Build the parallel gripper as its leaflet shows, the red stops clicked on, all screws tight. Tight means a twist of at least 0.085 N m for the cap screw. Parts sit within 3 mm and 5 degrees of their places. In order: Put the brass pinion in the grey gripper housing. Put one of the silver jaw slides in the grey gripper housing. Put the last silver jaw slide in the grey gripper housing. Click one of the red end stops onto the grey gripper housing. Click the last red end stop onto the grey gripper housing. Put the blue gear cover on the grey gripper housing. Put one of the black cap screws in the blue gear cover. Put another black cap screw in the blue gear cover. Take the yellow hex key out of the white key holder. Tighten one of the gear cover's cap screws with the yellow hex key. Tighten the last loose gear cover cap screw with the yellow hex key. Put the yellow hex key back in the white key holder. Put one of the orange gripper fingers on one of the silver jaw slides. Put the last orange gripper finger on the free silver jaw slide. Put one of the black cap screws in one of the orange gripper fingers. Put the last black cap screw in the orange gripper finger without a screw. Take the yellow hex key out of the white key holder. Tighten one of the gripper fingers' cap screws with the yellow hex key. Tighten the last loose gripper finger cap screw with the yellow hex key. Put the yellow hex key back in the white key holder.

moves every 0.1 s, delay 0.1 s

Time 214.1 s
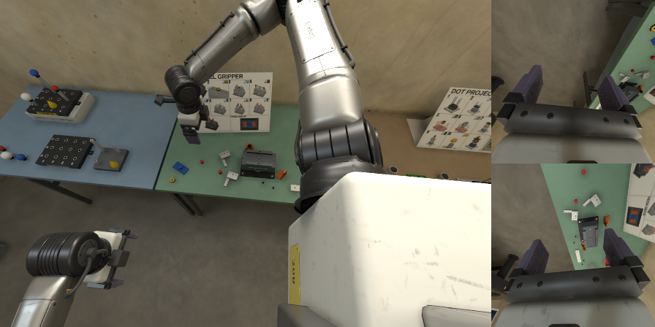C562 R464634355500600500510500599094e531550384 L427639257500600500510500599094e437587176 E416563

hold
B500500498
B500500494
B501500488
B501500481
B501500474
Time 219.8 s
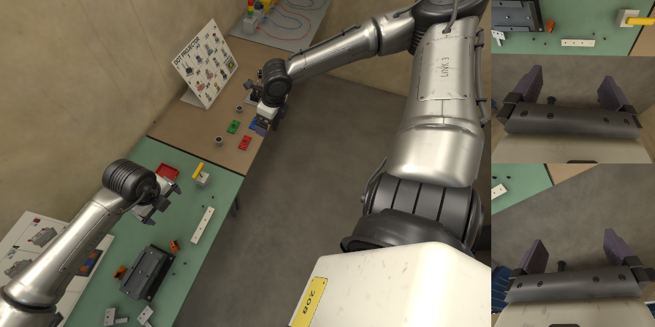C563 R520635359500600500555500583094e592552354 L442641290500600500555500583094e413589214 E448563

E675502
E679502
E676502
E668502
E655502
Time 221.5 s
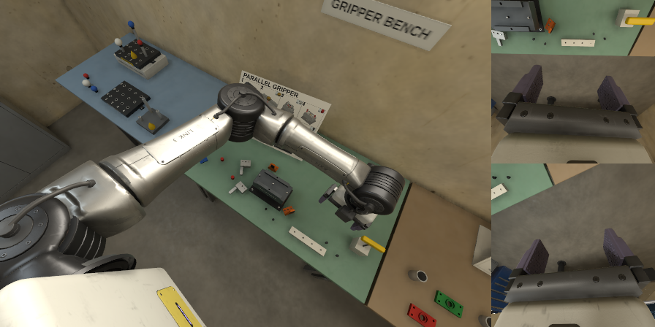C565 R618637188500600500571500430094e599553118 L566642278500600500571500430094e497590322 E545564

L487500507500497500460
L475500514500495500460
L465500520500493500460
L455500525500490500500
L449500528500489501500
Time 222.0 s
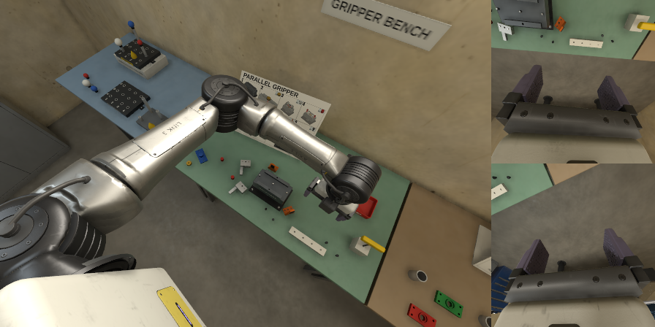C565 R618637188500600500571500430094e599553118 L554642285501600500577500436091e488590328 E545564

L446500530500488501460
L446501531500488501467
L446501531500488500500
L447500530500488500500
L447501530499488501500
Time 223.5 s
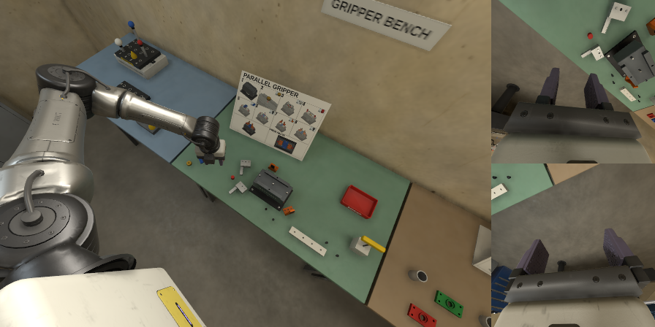C564 R618637188500600500571500430094e599553118 L468673333500600500600500497044e398588334 E545564

L447548530500488500500
L448547530501488500500
L448546529500489500500
L453542527500490500500
L460536523501491500500
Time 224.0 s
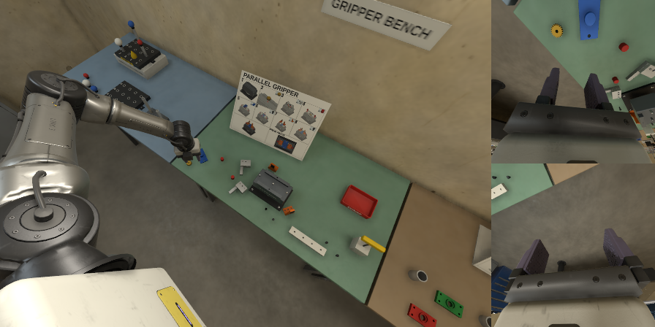C565 R618637188500600500571500430094e599553118 L440698349500600499598500518044e391589330 E545564

L472526515501493500500
L483516509500496500500
L494507504
L499502502
L500500500
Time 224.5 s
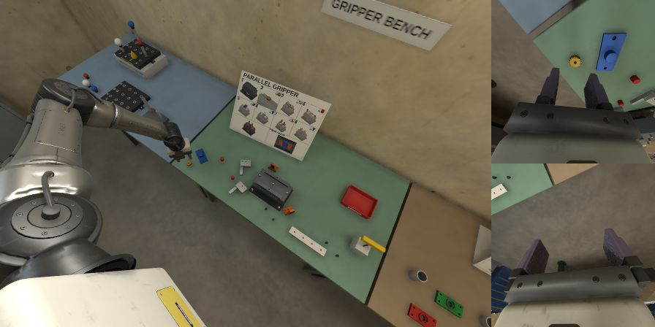C564 R618637188500600500571500430094e599553118 L429708355500600500596500526044e392594329 E545564

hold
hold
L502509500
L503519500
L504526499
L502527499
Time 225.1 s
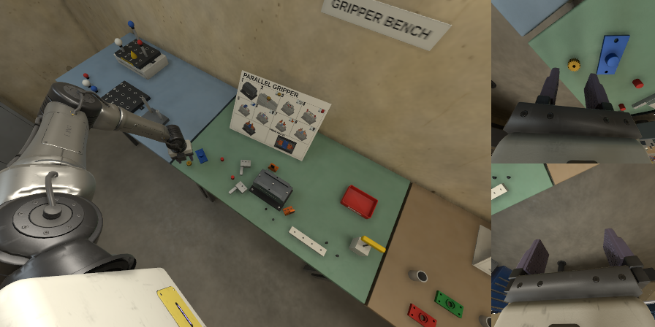C564 R618637188500600500571500430094e599553118 L430712355500600500596500526044e394597329 E545564

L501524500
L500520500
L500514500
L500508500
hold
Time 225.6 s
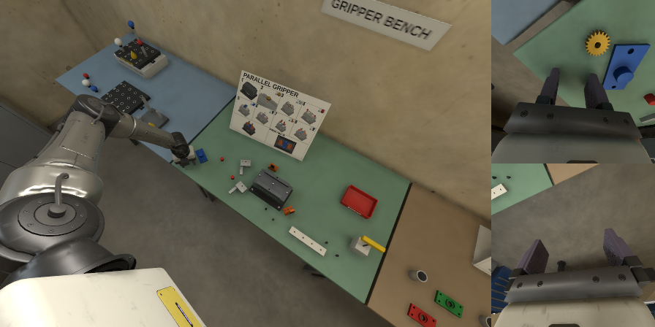C565 R618637188500600500571500430094e599553118 L430724355500600500596500526044e400606329 E545564

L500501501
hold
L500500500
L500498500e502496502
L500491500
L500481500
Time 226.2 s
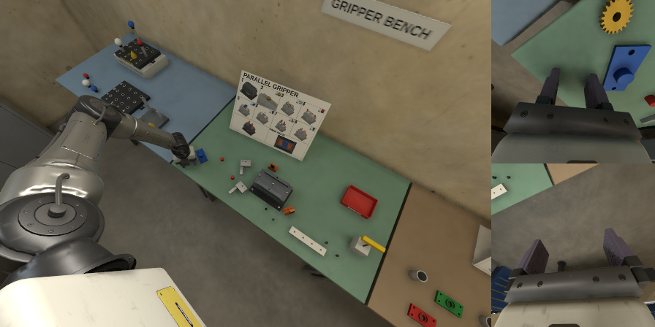C565 R618637188500600500571500430094e599553118 L430724355500600500596500526044e401606329 E545564

L499468501500499500500
L500459506500498500500
L499466518500494500500
L499479530500490500500
L500493540500486500500
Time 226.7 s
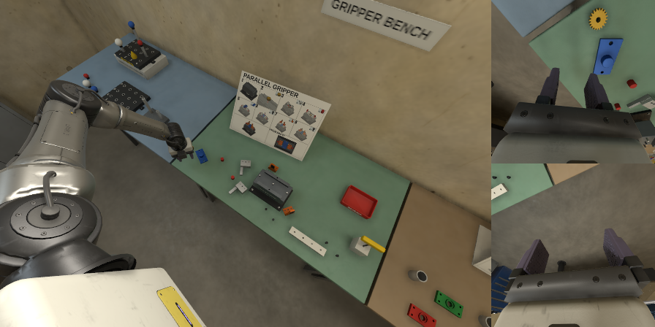C564 R618637188500600500571500430094e599553118 L430709358500600500595500530044e394595330 E545564

L500501544500485500500
L500504536500488500500
L500504523500493500500
L499503510500497500500
hold
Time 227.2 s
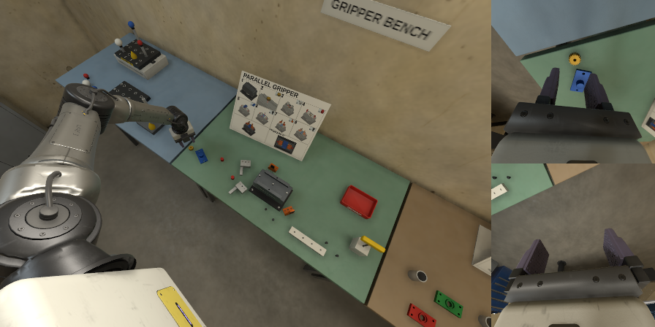C564 R618637188500600500571500430094e599553118 L430708377500600500587500550044e401600332 E545564

hold
hold
hold
L500510500
L501520499
L502527498
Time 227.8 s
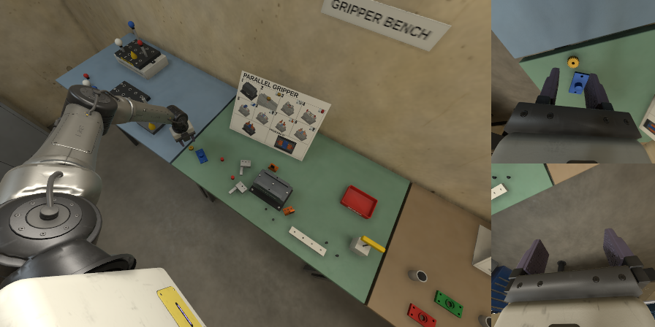C564 R618637188500600500571500430094e599553118 L430710378500600500586500551044e402602332 E545564

L501527499
L500524500
L500519500
L500513500
L500508500
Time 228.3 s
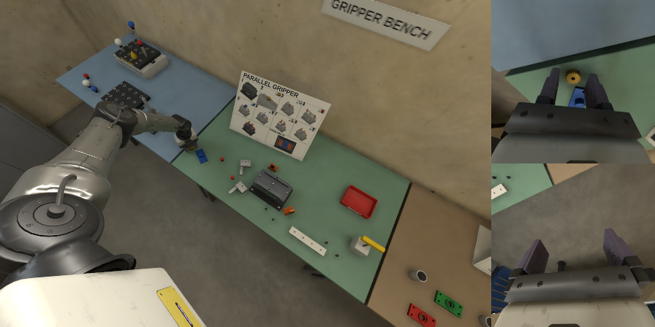C565 R618637188500600500571500430094e599553118 L430722377500600500586500551044e411613329 E545564

hold
hold
L500500500
hold
L500500500500500500467
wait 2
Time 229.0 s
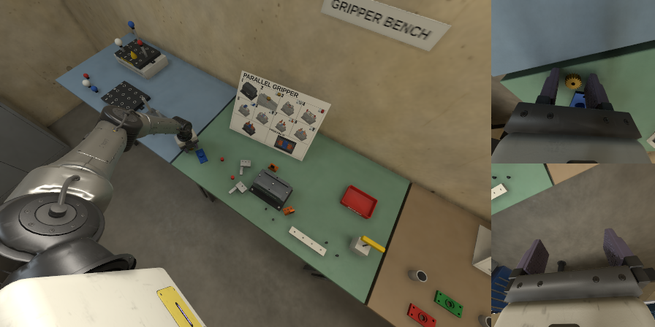C565 R618637188500600500571500430094e599553118 L430725377500600500586500550044e412616329 E545564

hold
hold
hold
hold
hold
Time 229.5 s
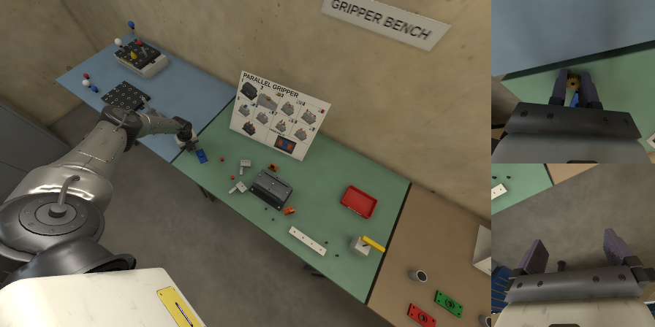C565 R618637188500600500571500430094e599553118 L430725377500600500586500550022e412616329 E545564

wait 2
L500493500
L502483500
L508469498500502500500
L516459492500505500500
L527454484500509500500
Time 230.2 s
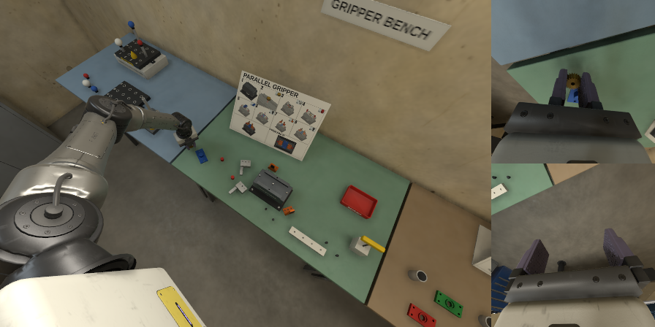C565 R618637188500600500571500430094e599553118 L433716376500600501587500549022e408609331 E545564

L537454478499512500500
L546461473499515500500
L550470471499516500500e505486507
L552483470500517500500e515496508
L553494471500517500500e523505508
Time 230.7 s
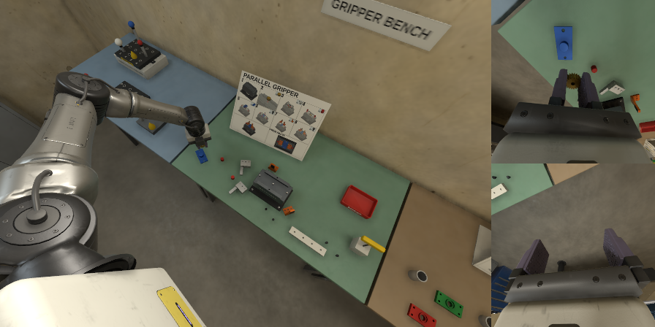C565 R618637188500600500571500430094e599553118 L454696364500600500597500526022e401594334 E545564

L552500470499517500500
L552500470499517500500
L551500470500517500500
L551501470500517500500
L552501471500517500500
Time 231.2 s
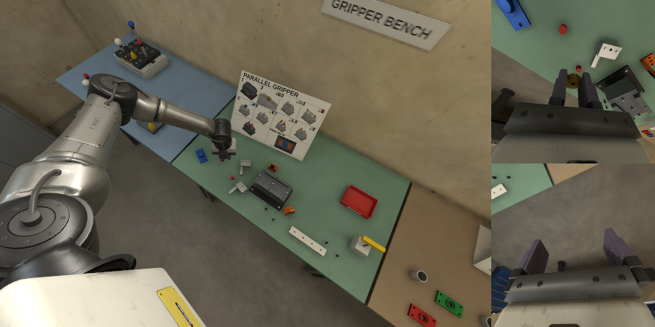C564 R618637188500600500571500430094e599553118 L481695348499600500600501494022e416598338 E545564

L552502472500517499500
L551502471500517499500e545510500
L551502469500517500500
L552501471500517500500
L550502472500517500500
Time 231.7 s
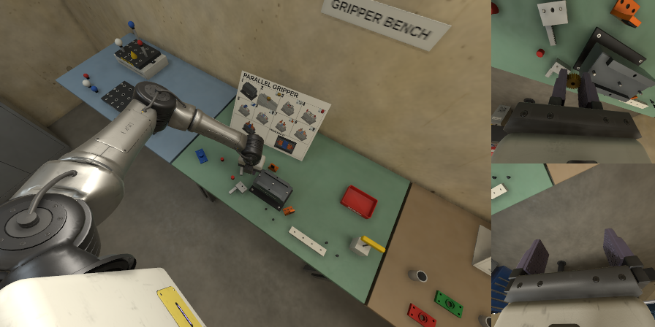C564 R618637188500600500571500430094e599553119 L509696332500600500593500463022e439604338 E545564

L544501475500515500500
L538501479500512500500
L527500485500508500500
L517501491500505500500
L507503496
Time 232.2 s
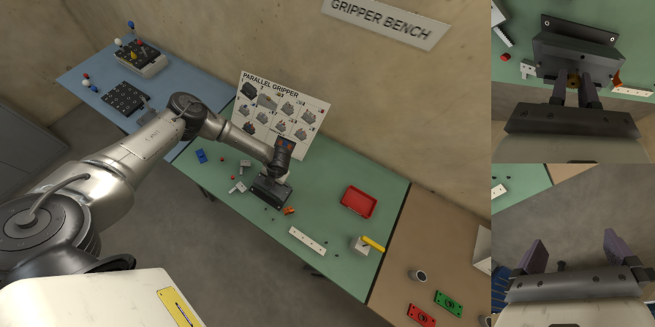C565 R618637188500600500571500430094e599553119 L528697322500600500583501444022e459609334 E545564

L502505499500501499500
L500506500
L500505500500500500500
hold
hold
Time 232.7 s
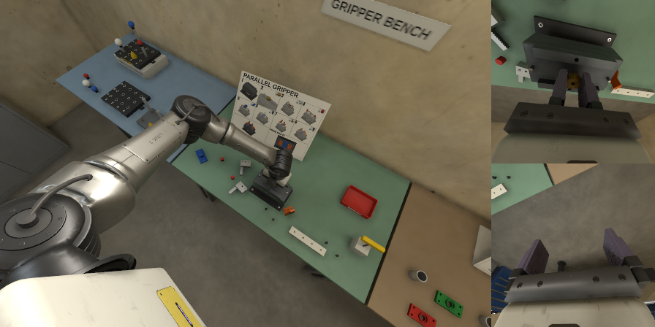C565 R618637188500600500571500430094e599553118 L530699321500600500582500443022e461610332 E545564

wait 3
L499500500
hold
L499501500
L500503500
L500505500
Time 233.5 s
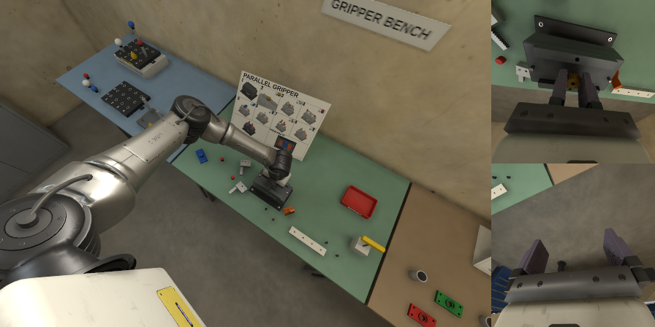C565 R618637188500600500571500430094e599553118 L530699321500600500582500443022e461610332 E545564

L500504500
L500503500
L500503501
L500504500
L500505500
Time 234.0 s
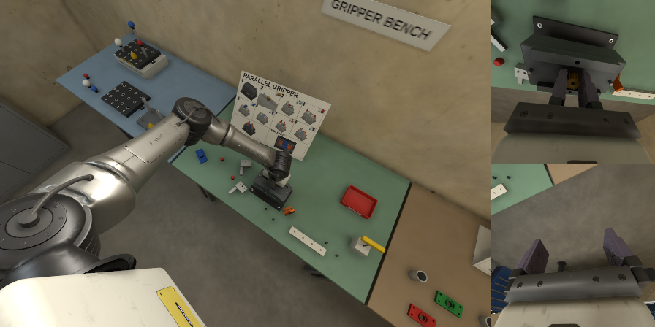C564 R618637188500600500571500430094e599553118 L530702321500600500582500443022e462612332 E545564

L500505500
L500504500
L500503500
hold
hold
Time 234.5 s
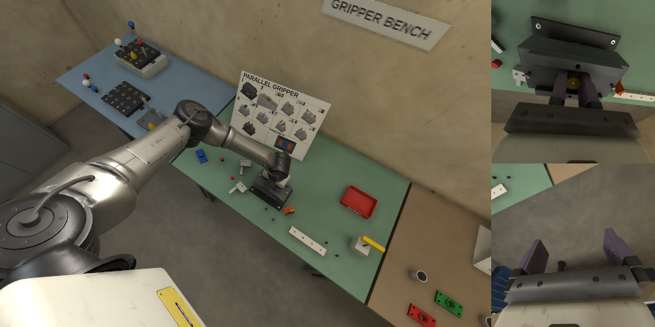C565 R618637188500600500571500430094e599553118 L530704321500600500582500443022e462613331 E545564

L500500500
hold
hold
hold
L500500500500500500515
L500500500500500500510
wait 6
L500492500
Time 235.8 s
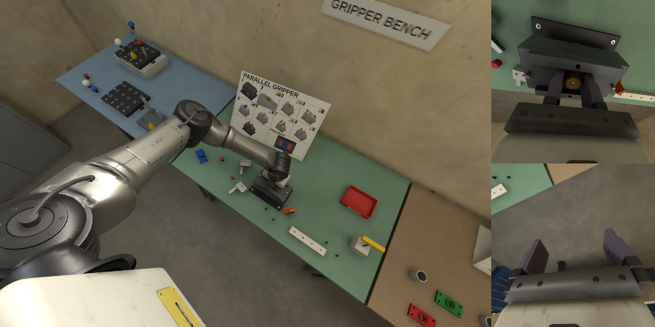C565 R618637188500600500571500430094e599553118 L530704321500600500582500443032e462613331 E545564

L499484502500499500538
L494478509500496500500
L486478517500492500500
L475486527500487500500
L466496537500483500500
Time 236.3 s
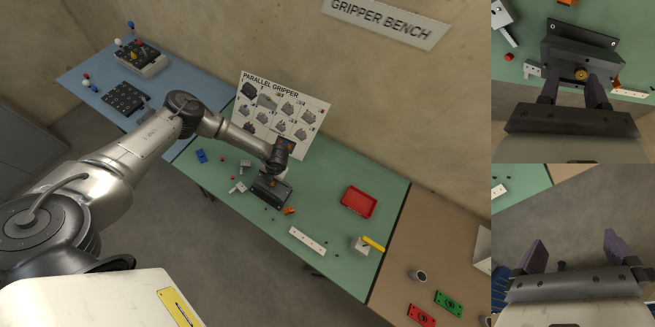C565 R618637188500600500571500430094e599553118 L526695325500600501586500450048e457608335 E545564

L460506543500479501500
L459512546500478500500
L463520543500480500500
L467526537500482500500
L478522526500487500500
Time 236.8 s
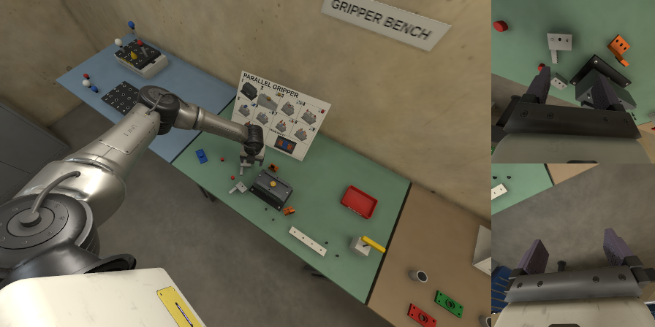C564 R618637188500600500571500430094e599553118 L506701348499600500599501484070e441607337 E545564

L486514516500492500500
L494507507
L498502502
hold
hold
L500500500
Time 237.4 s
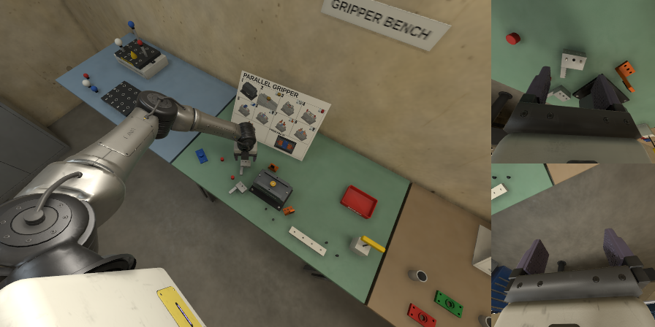C565 R618637188500600500571500430094e599553118 L500706354500600500600500494070e438610336 E545564

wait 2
L500510500
L500519500
L500526499
L500527500
L500524500
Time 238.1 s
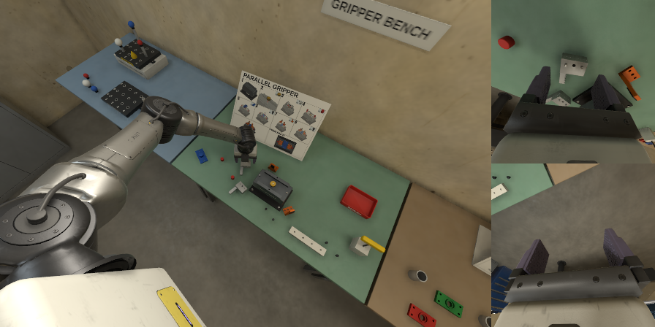C565 R618637188500600500571500430094e599553118 L500713354500600500600500494070e441614334 E545564

L500519500
L499513501
L499508500
hold
L500501500500501500500
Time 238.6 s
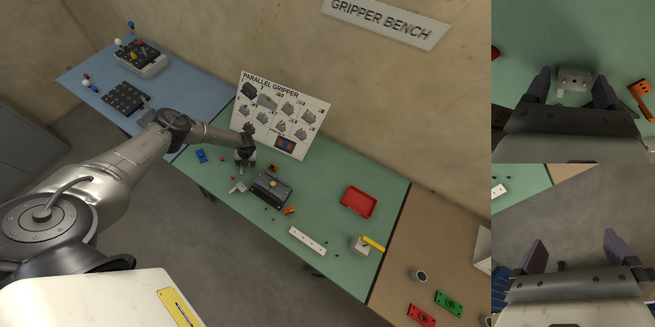C565 R618637188500600500571500430094e599553118 L500722354500600500600500494070e446620330 E545564

hold
hold
L500500500500500500468
hold
hold
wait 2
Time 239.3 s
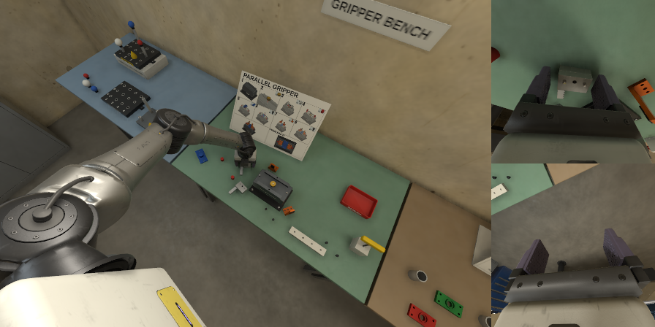C565 R618637188500600500571500430094e599553118 L500722354500600500600500494070e446620330 E545564

hold
hold
hold
hold
hold
L500492500
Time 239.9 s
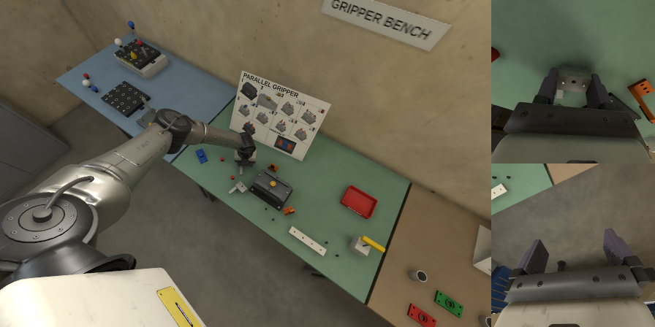C565 R618637188500600500571500430094e599553118 L500722354500600500600500494049e446620330 E545564

L501482499500498500500
L505469495500493500500
L510458488500487501500
L516452479499477502500
L522453471498468503500
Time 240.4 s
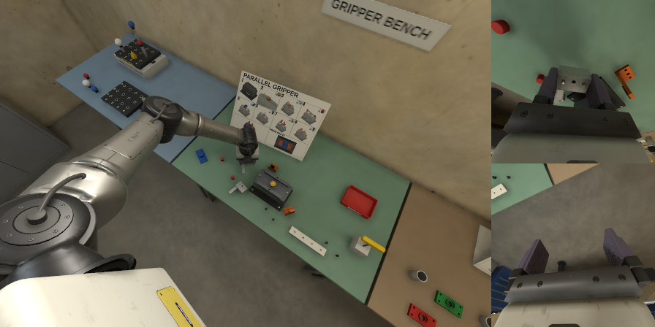C565 R618637188500600500571500430094e599553118 L503708350499600500600501508049e441613334 E545564

L528461463497461503500e509488505
L531471460497458503500e516496501
L529486463496461502500e518505497
L524498468497467501500
L516504477498476501500
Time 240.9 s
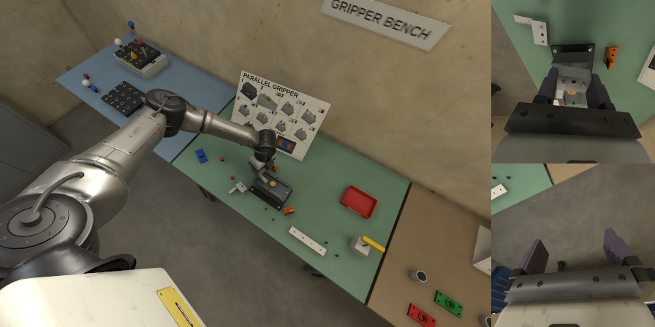C564 R618637188500600500571500430094e599553118 L517693332496600493572507569049e445608336 E545564

L511503486499485500500
L505504494499493500500
L501506498
L500506500
L500504501
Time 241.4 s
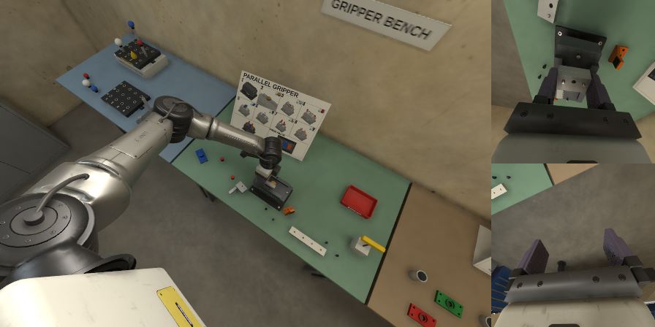C565 R618637188500600500571500430094e599553118 L521695327497600491557509582049e449612334 E545564

hold
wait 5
L500501500
L500502500
L500504500
L501503501
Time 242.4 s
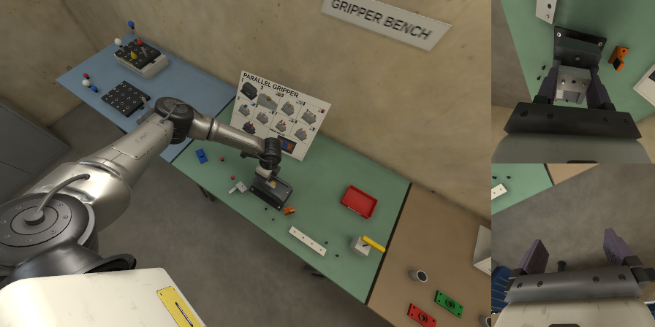C565 R618637188500600500571500430094e599553118 L521697327497600491557509582049e450613334 E545564

L502502502
L502502502501500499500
L501503500503500498500
L500504500505500497500
L500504500505500498500
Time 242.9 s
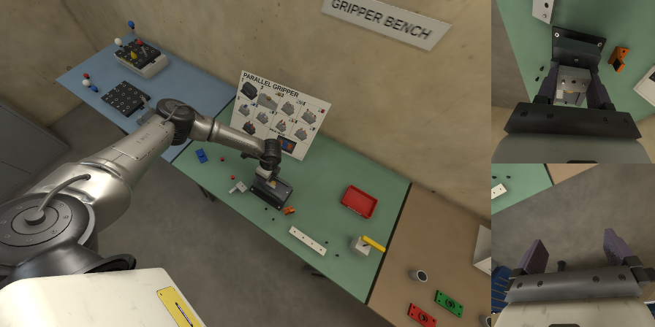C565 R618637188500600500571500430094e599553118 L522698327499600493557507582049e450614333 E545564

L500504500505500499500
L500504499
L500504500502500501500
hold
L500501500
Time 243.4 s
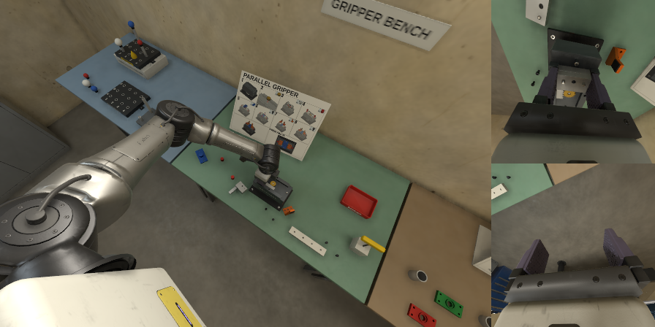C565 R618637188500600500571500430094e599553118 L521701327500600500557500582049e450615333 E545564

hold
hold
L500501500500500500514
L500501500500500500509
hold
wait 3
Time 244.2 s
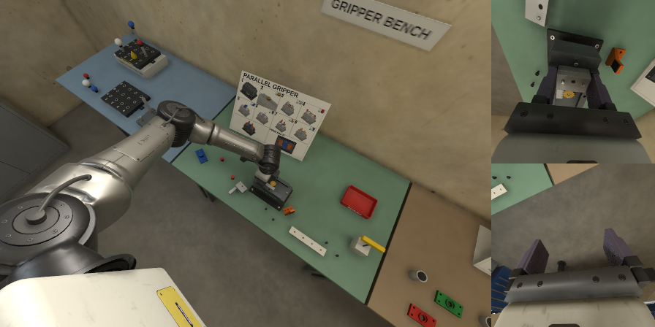C564 R618637188500600500571500430094e599553118 L521701327500600500557500582056e450615332 E545564

hold
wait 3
L500492500
L499483500500499500512
L495476500500493500500
L490476498500486500500
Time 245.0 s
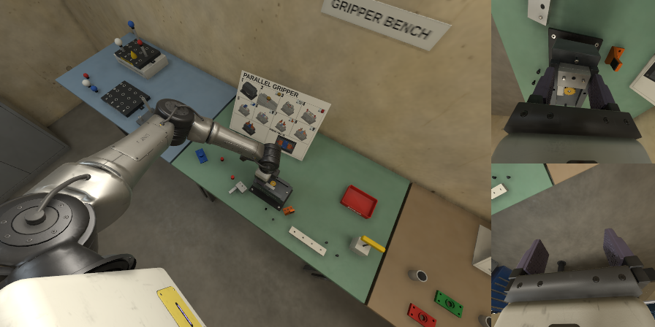C565 R618637188500600500571500430094e599553118 L521698327500600500557500582058e449613334 E545564

L483484497500476500500
L477494496500468500500
L473501495500461500500
L470506495500457500500
L469514495500455500500e473507495
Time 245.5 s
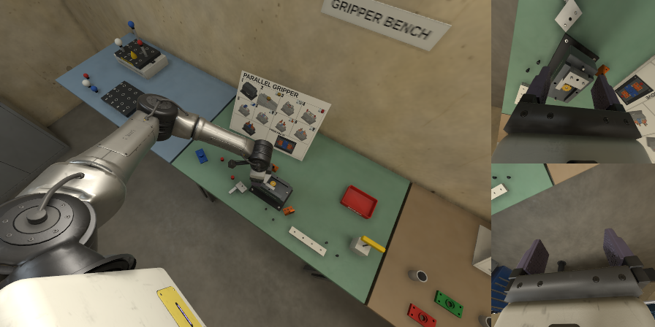C564 R618637188500600500571500430094e599553118 L512691325500600500513500599070e437612335 E545564

L469522495500456500500
L472527495500461500500
L477528495499467500500
L484522497500476500500
L491514498500485500500
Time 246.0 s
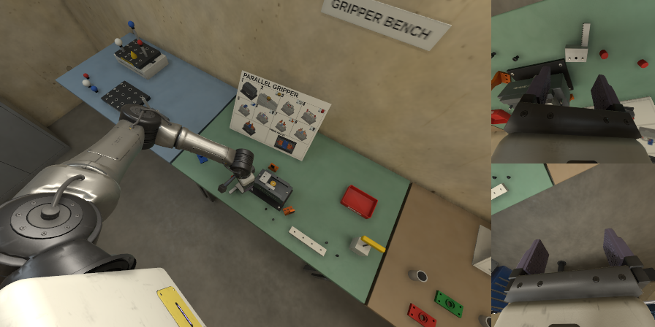C565 R618637188500600500571500430094e599553118 L497702323500600500442500581070e425617331 E545564

L496506499500493500500
hold
hold
hold
hold
L500509500500501500500
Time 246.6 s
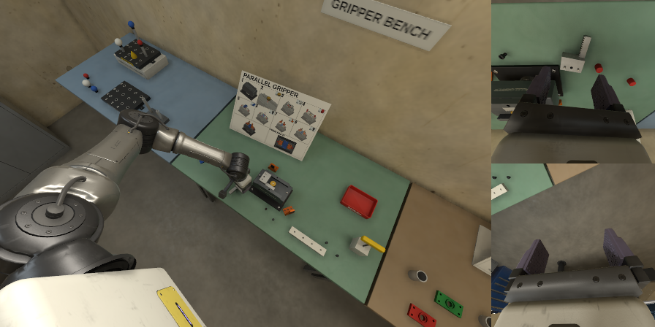C564 R618637188500600500571500430094e599553118 L494706322500600500431500573070e423619329 E545564

L500519500500502500500
L500526499
L499527500500501500500
L500524500
L500519500
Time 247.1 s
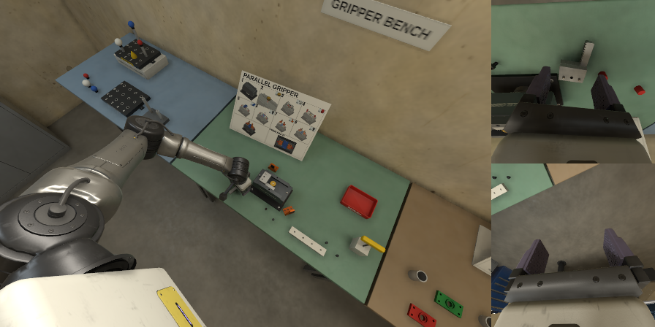C565 R618637188500600500571500430094e599553118 L494716322500600500433500574070e426624327 E545564

L500513500
L500508501
hold
hold
hold
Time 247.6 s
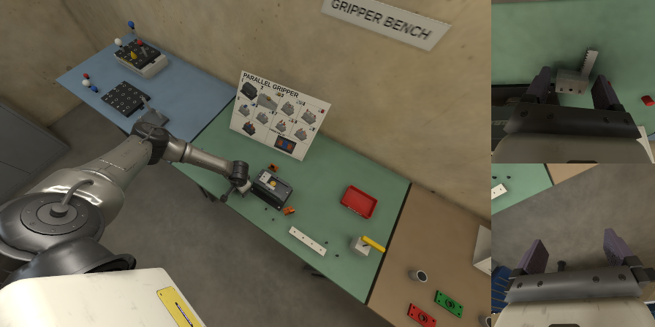C564 R618637188500600500571500430094e599553118 L494722322500600500433500574070e428627324 E545564

L500500500
L500500500500500500468
hold
hold
hold
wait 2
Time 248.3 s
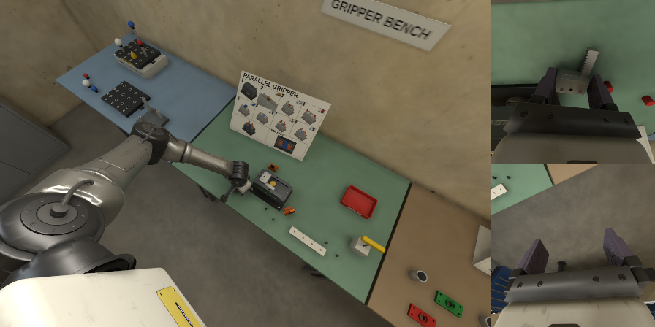C565 R618637188500600500571500430094e599553118 L494722322500600500433500574051e428627324 E545564

hold
hold
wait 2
L500493500
L500484500
L501470500500501500500
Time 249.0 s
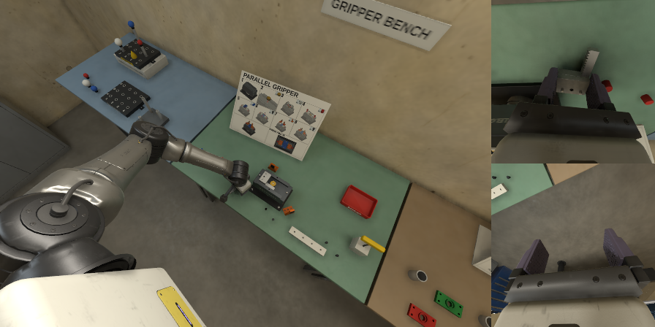C565 R618637188500600500571500430094e599553118 L494720322500600500433500574049e428627325 E545564

L502459500500502500500e491479513
L508454499500508501500e497477515
L517454498500515501500e506480514
L529457496501525502500
L537462495502533502500
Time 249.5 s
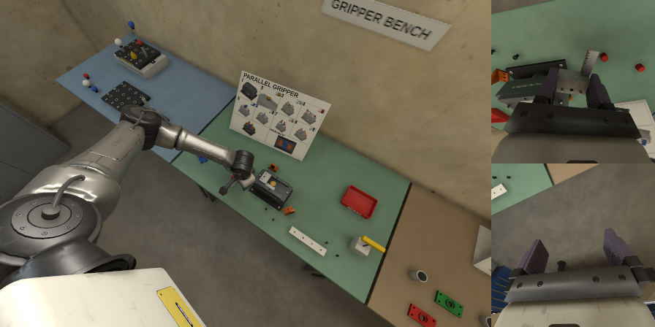C564 R618637188500600500571500430094e599553118 L498701322500600500442499582049e426617331 E545564

L544475494502539502500
L547488492502542502500
L548496492503543501500
L547499492503542501500
L542503494502538500500
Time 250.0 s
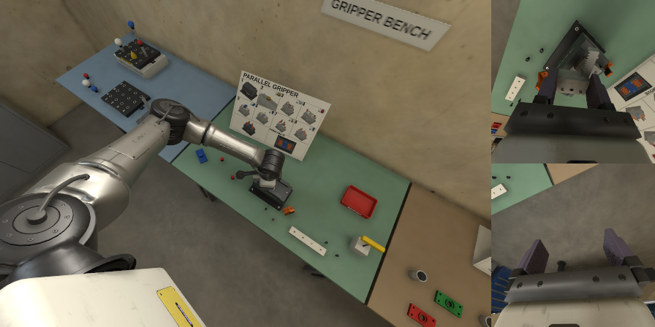C565 R618637188500600500571500430094e599553119 L520689318498600506509495599049e447614334 E545564

L535507495502531500500
L524509497502522499500
L515509498501514499500
L506508499
L502507499500502500500
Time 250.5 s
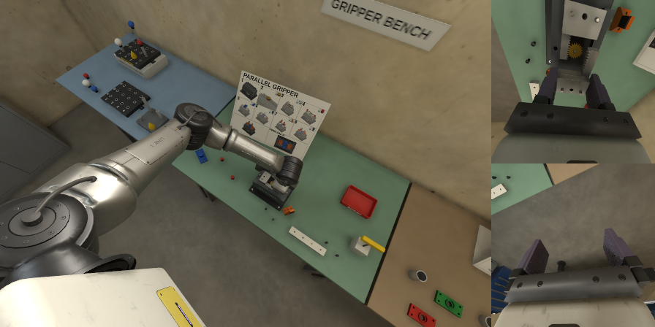C565 R618637188500600500571500430094e599553118 L537693316502600509557491582049e463614330 E545564

L500506500
L500504500
hold
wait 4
L500500500
L500502500
